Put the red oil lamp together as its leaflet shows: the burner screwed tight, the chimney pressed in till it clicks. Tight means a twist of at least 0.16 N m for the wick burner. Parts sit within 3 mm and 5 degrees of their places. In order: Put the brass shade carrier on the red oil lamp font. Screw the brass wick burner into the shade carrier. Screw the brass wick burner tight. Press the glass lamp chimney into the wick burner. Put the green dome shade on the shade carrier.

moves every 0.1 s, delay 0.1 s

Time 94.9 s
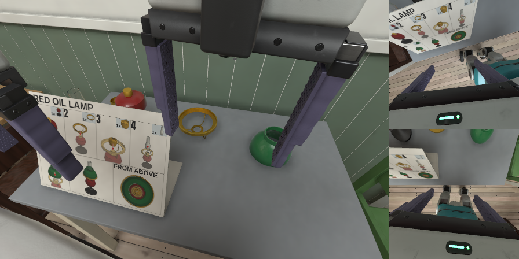C546 R506543286500600500593500464128e574500267 L438555288500600500593500464128e370504262 E521546

hold
E491500
E468500
E436499
E403499
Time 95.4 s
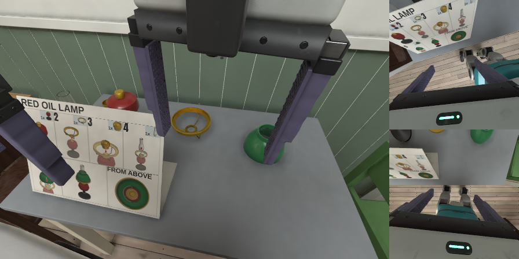C546 R499543287500600500597500475128e569500276 L432555281500600500597500474128e367504247 E515546

E378499
E364499
E365499
E378499
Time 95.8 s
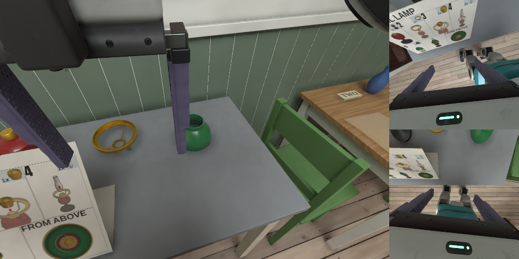C546 R467543278500600500595500530128e533500306 L413555238500600500596500529128e376505175 E483545

E404499
E440499
hold
hold
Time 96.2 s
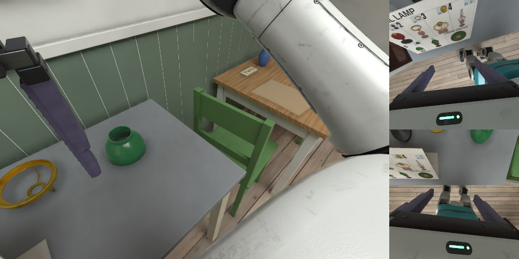C545 R452543266500600500580500560128e505500314 L414555210500600500581500559128e400505138 E464545

hold
hold
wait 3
B498500505
B493500516
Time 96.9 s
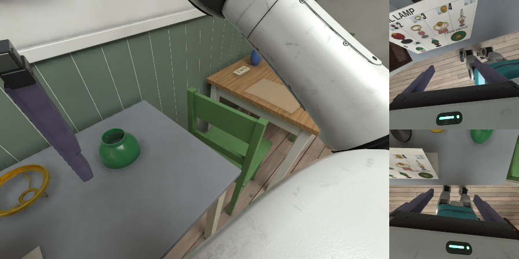C545 R452543265500600500580500561128e504500313 L415555209500600500580500560128e401505137 E463545

B487500530
B482499542
L500500498 B478499552
R500500499 B474499561
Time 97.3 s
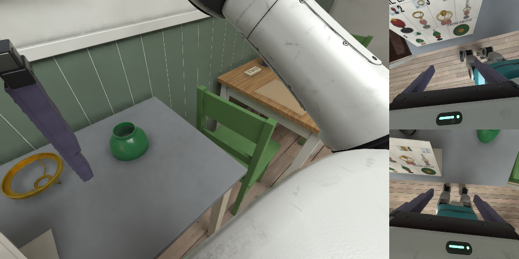C545 R452543265500600500580500561128e503500313 L415555209500600500580500560128e403505134 E463545

B471498568
L501500498 B469498572
B468498574
B469498573
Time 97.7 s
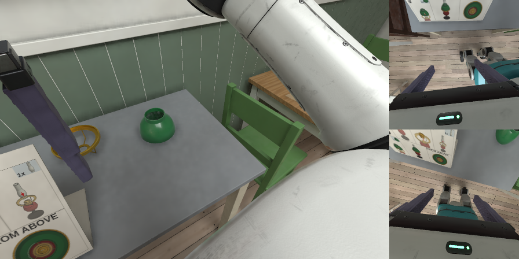C545 R452543265500600500580500561128e502500312 L415555209500600500580500560128e404506132 E463545

B471498569
B473498563
B476498556
B481499546
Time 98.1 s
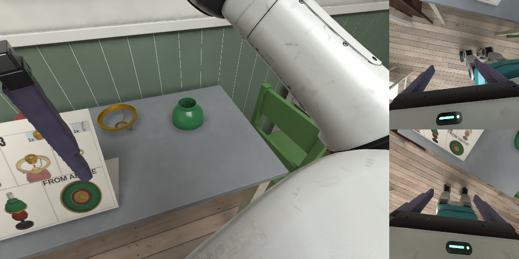C545 R452543265500600500580500561128e503500313 L415555209500600501580500560128e403506134 E463545

B486500534
L499500502 B491500521
B496500510
R501500502 L500500502 B501500508
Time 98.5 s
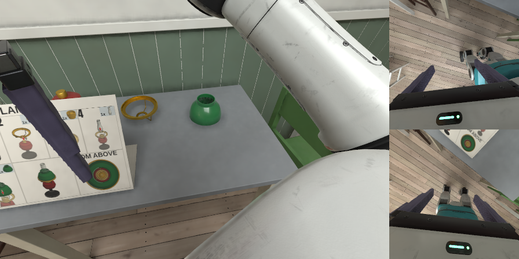C545 R452543265500600500580500561128e504500314 L415555209500600501580500560128e401505137 E463545

B504500517
R499500500 L499500500 B506500530
B508500543
B511501553
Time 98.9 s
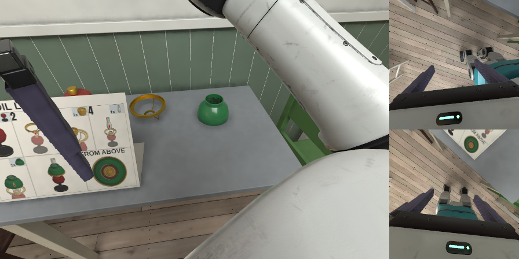C545 R452543265500600500580500561128e502500314 L415555209500600500580500560128e402505135 E463545

B512501562
B513501568
L500500499 B514501572
R500500499 B515501575
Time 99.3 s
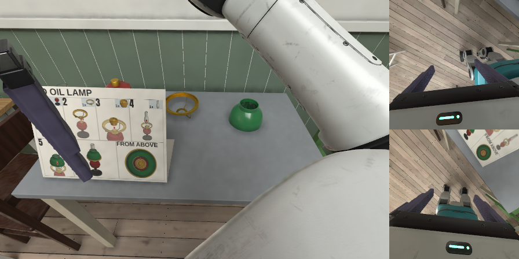C545 R452543265500600500580500561128e501500314 L415555209500600500580500560128e402505135 E463545

B515501575
B514501572
B513501567
B512501561
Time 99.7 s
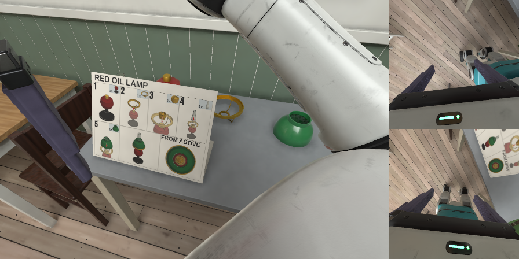C545 R452543265500600500580500561128e501500314 L415555209500600500580500560128e402505135 E463545

B510500553
B508500542
B506500530
B503500518
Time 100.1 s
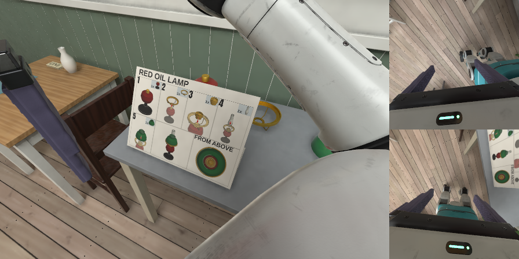C545 R452543265500600500580500561128e503500314 L415555209500600500580500560128e401505136 E463545

R500500501
R501500501 L501500501
hold
hold
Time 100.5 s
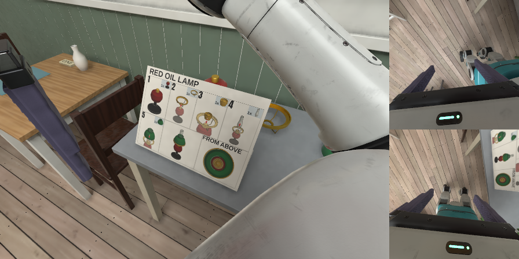C545 R452543265500600500580500561128e504500314 L415555209500600500580500560128e401505137 E463545

hold
hold
hold
R503500507500502500500e508494503
R507499516500504500493e519488507
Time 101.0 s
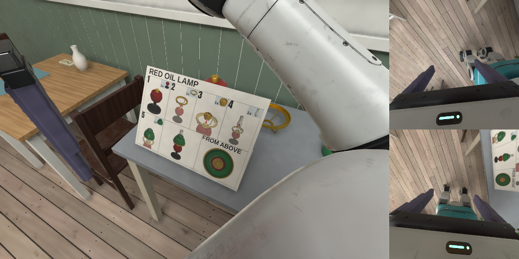C545 R452543266500600500580500560128e506499314 L415555209500600500580500560128e401505137 E463545

R512498529501508501500e533482510
R517497541501512501487e543480512
R521496550501516501500e545489516
R523496554501519500484e542500518
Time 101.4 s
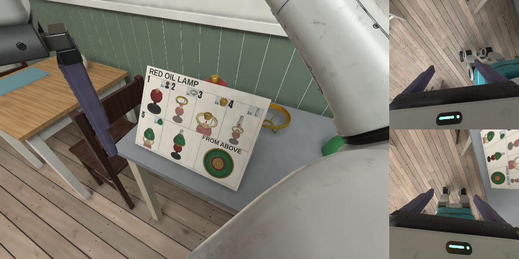C545 R458543280499600501588500548115e523493320 L415555209500600500580500560128e401505137 E463545

R524497556501520500500e539504515
R524496557502521500494e541498508
R524496556503523500500e538496504
R524496556503524500494e532501505
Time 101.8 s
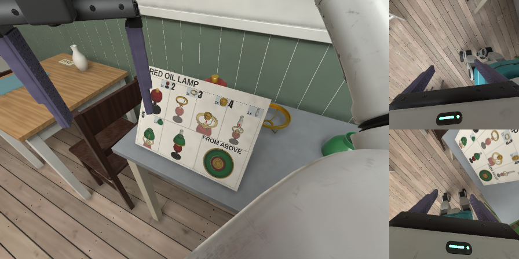C545 R468541305499600503598501518102e540493325 L415555209500600500580500560128e401505137 E463545

R524496557503525500500e528501503
R524497557503526499493e525496498
R525496556503526499500e519497498
R525496556503527499494e514500499
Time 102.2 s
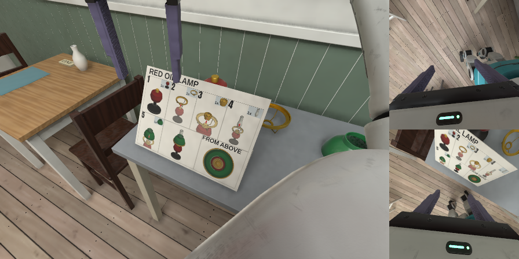C545 R479540330501600506598500479089e552493325 L415555209500600500580500560128e401505137 E463545

R524497556503527499500e509495496
R524496557503528498493e503496497
R525496556503529498500e497499500
R527500554503530498493
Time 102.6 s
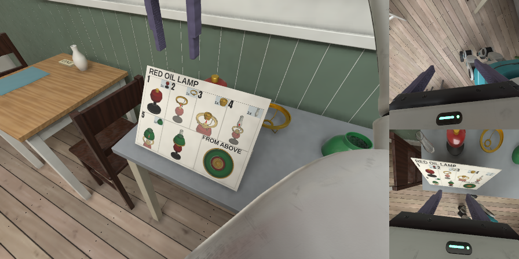C545 R490538355506600507581499441076e553492325 L415555209500600500580500560128e401505137 E463545

R529505550503531498500
R532510545503531497493
R535518538503532496500
R537525530502532497493
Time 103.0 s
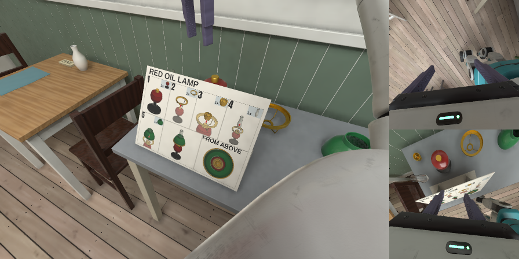C545 R504541376513599506544499410062e552496327 L415555209500600500580500560128e401505137 E463545

R539533521502532497500
R541539513501531497495
R541542505501529497500e527515503
R540544501500527497500e530516500
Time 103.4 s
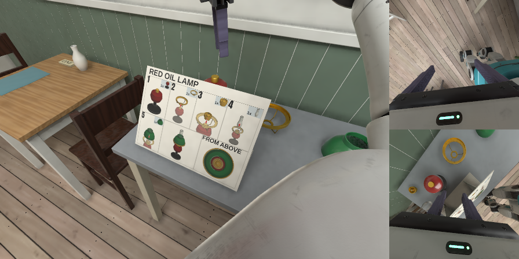C545 R522556384519598499497499400050e561503330 L415555209500600500580500560128e401505137 E463545

R540544498500525498500e530518501
R540546497500524498500e529519500
R539546497499523498500e527523499
R539545497499522498500e525527499
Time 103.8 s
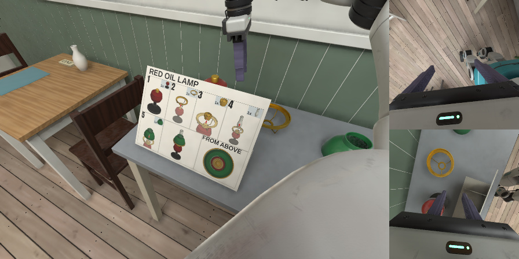C545 R539576383520598491460500408050e573512330 L415555209500600500580500560128e401505137 E463545

R539545498499521499500
R539545498499520499500e522527496
R536545498499518499500
R531544498500516499500
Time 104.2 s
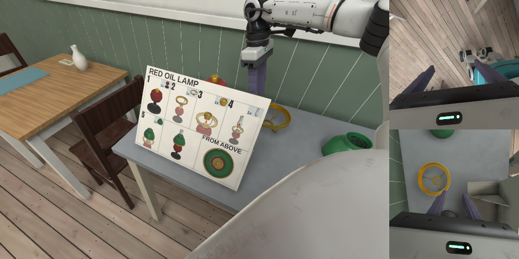C545 R556596382518597483433499426050e583524329 L415555209500600500580500560128e401505137 E463545

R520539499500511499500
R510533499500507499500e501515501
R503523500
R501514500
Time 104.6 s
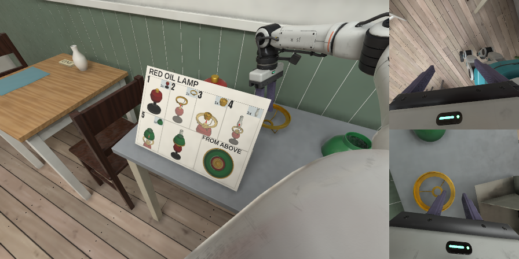C545 R564613381517596479422500437050e584530329 L415555209500600500580500560128e401505137 E463545

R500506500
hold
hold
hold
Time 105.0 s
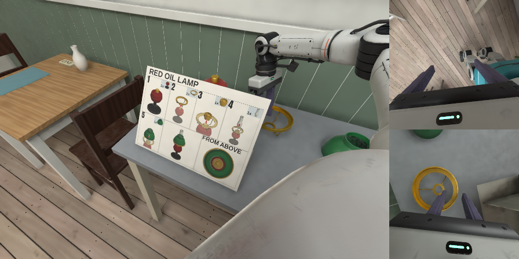C545 R564615381516597480422500437050e584530329 L415555209500600500580500560128e401505137 E463545

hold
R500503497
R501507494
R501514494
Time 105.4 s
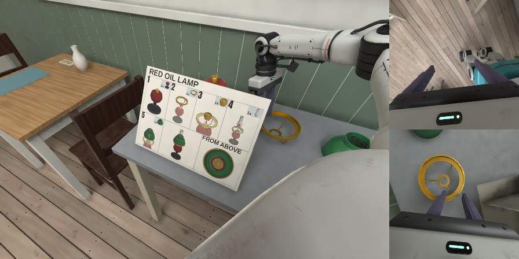C545 R564616381516597480423500437050e585531329 L415555209500600500580500560128e401505137 E463545

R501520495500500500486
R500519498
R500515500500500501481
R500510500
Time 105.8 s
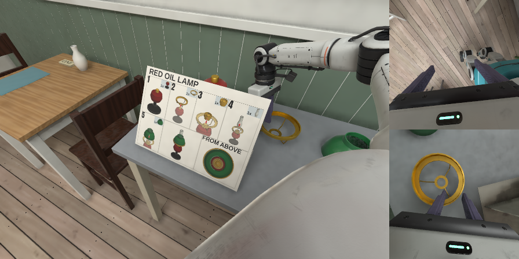C545 R565624379516597480423500437050e584533329 L415555209500600500580500560128e401505137 E463545

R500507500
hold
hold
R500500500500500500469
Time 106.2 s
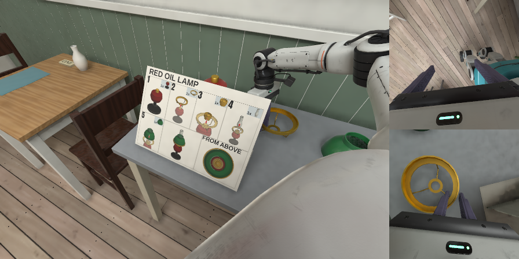C545 R565626379516597480423500437031e584534329 L415555209500600500580500560128e401505137 E463545

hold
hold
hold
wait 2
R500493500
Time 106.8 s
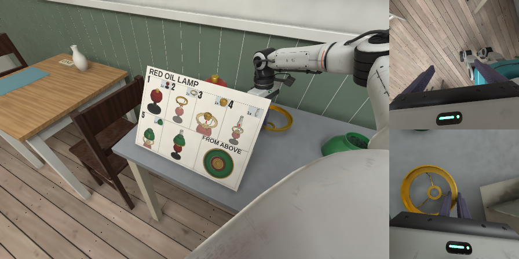C545 R565626379516597480423500437016e584534329 L415555209500600500580500560128e401505137 E463545

R499483500499499500500
R497467502500493500500
R495454503500487500500
R492445504500481499500
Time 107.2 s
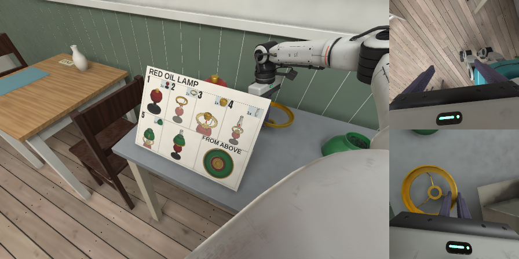C545 R564616380517597482427500431016e586530327 L415555209500600500580500560128e401505137 E463545

R490441505500476499500
R487440507500473499500e495479500
R483442509500471499500
R478447510500469499500
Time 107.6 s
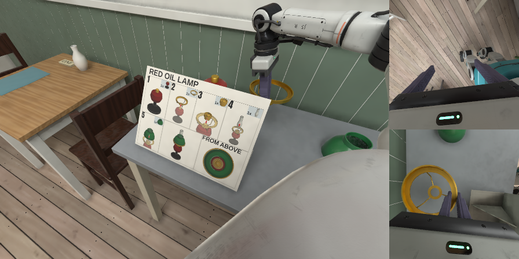C545 R559590382523597490458501409016e585522327 L415555209500600500580500560128e401505137 E463545

R472455512500468500500
R464464516501467500500
R457471518501468500500
R452482518501471500500
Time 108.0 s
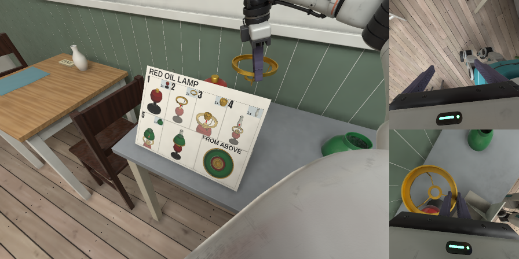C545 R545572388525597503506501400016e575514330 L415555209500600500580500560128e401505137 E463545

R452493518501476500500
R464507514501482500500
R476516509501488501500e486501504
R489517505501494501500
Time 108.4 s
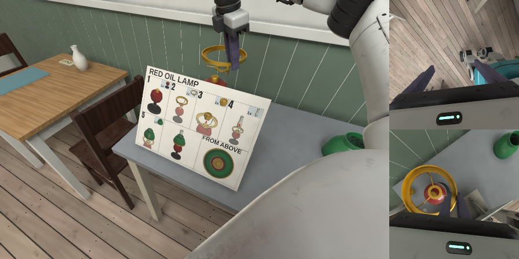C545 R527571395523597511538501408016e563513333 L415555209500600500580500560128e401505137 E463545

R496512502
R499507500
hold
hold
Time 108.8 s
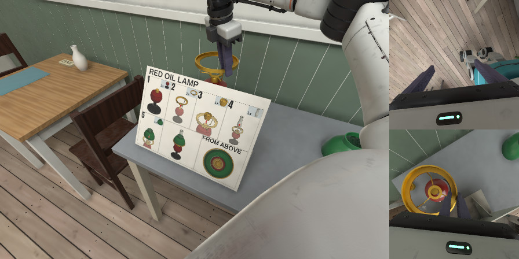C545 R525576395522597512541502409016e563514334 L415555209500600500580500560128e401505137 E463545

R501499500
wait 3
R500500501
R500501503
R499502504
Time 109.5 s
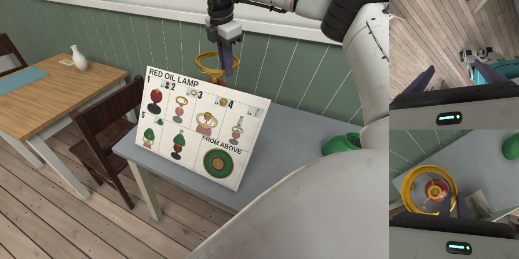C545 R525576396522597512541502409016e562515334 L415555209500600500580500560128e401505137 E463545

R499502504501500500500
R499503503
R500504503
R500504502501500500500
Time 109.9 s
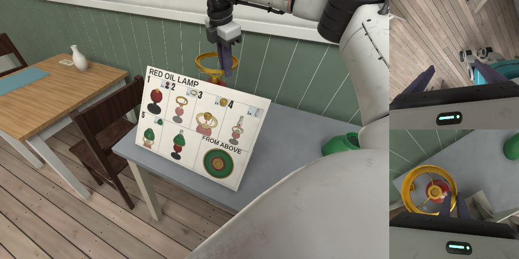C545 R525577397522597512541502409016e561515334 L415555209500600500580500560128e401505137 E463545

R500504501
R500505500
R500505500
R500505500
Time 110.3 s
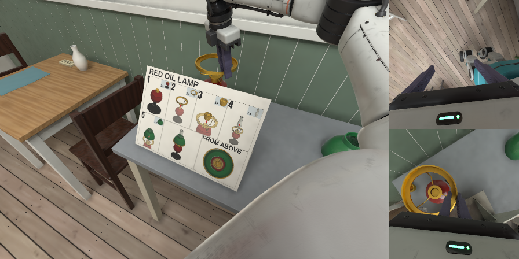C545 R525579398522597513541503409016e562516334 L415555209500600500580500560128e401505137 E463545

R500505500
R500505500
R500505500
R500505500
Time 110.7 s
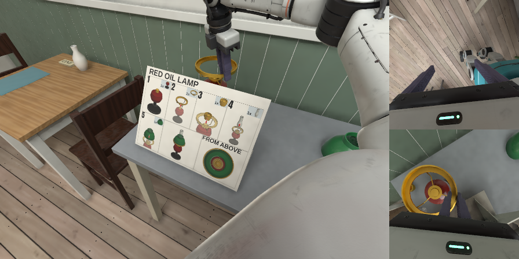C545 R525582398522597513541503409016e562517334 L415555209500600500580500560128e401505137 E463545

R500504500
R500504500
R500504500
R500503500
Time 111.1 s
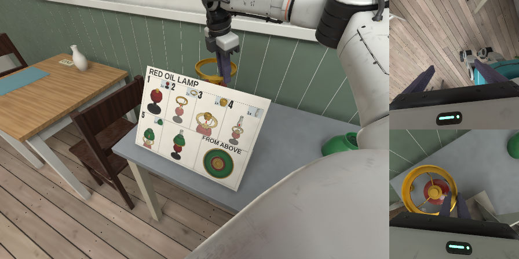C545 R525584398522597513541503409016e562518334 L415555209500600500580500560128e401505137 E463545

hold
hold
R500501500500499500526
hold
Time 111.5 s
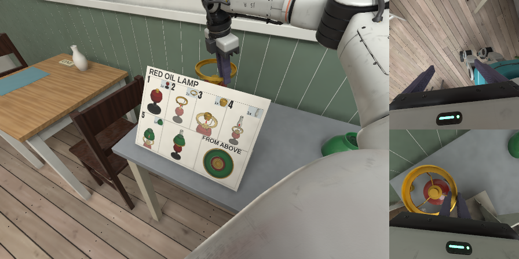C545 R525584398522597513541503409016e563518334 L415555209500600500580500560128e401505137 E463545

hold
R500501500
hold
hold
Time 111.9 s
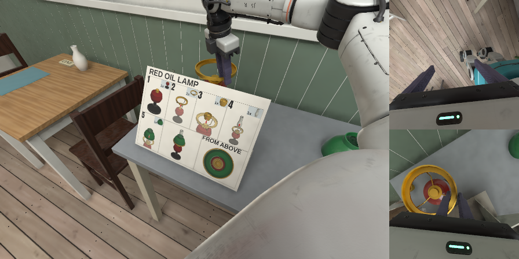C545 R525584398522597514542503409042e563518334 L415555209500600500580500560128e401505137 E463545

hold
hold
R500497500
R500493500
R500485500
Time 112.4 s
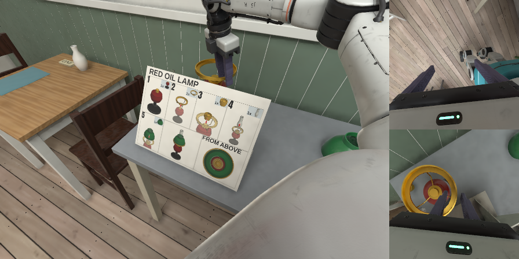C545 R525583398522597514542503409042e563517334 L415555209500600500580500560128e401505137 E463545

R500475500
R500471500
R500474500
R500480500
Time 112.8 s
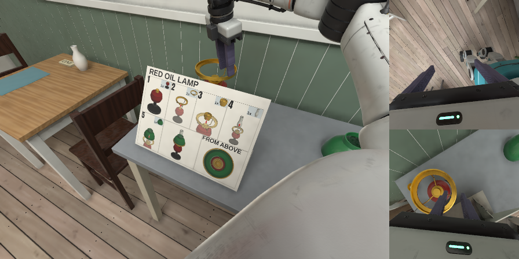C545 R525572398522597514542503409042e561514334 L415555209500600500580500560128e401505137 E463545

R500487500
R500493500
hold
hold
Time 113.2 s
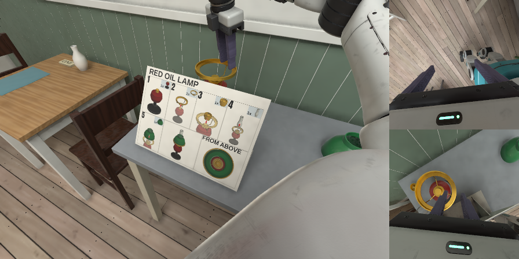C545 R525568398522597514542503409042e561512333 L415555209500600500580500560128e401505137 E463545

hold
B503500500
B511500500
B523500501
B535500502
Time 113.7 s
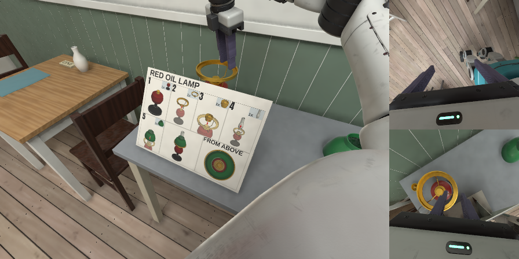C545 R525568398522597514542504409042e560512334 L415555209500600501580500560128e400505138 E463545

B546500503
B554500503
B559500503
B562500503
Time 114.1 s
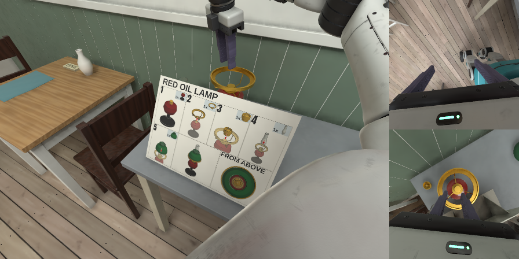C545 R525568398522597514542503409042e561512333 L415555209500600500580500560128e401505137 E463545

B563501504
B562501504
B558500503
B551500502
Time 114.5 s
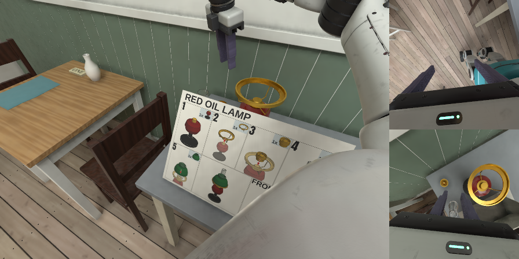C545 R525568398522597513542503409042e561512333 L415556209500600500580500560128e401505137 E463545

B543500502
B533500502
B522500502
B510500501
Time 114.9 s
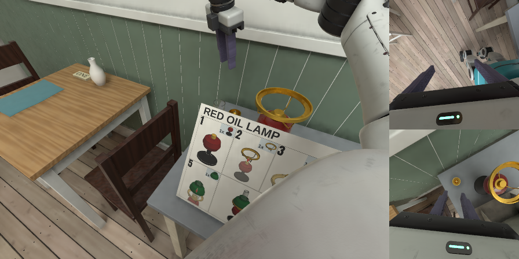C545 R525568398522597513542503409042e561512333 L415555209500600500580500560128e401505137 E463545

hold
hold
hold
hold
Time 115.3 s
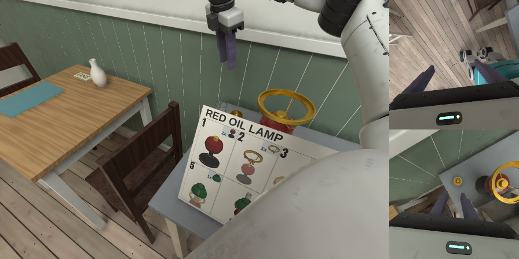C545 R525568398522597514542503409042e560512333 L415555209500600500580500560128e401505137 E463545

hold
hold
R502505500500499501504
R505513501499497501515
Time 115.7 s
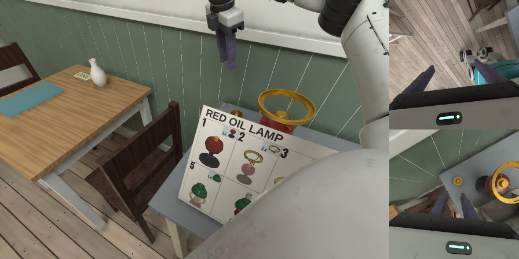C545 R525569398521597514542504409042e561513333 L415555209500600500580500560128e401505137 E463545

R511525503498494502500
R515535504497490504529
R518543504495486506500
R519548504494484507509
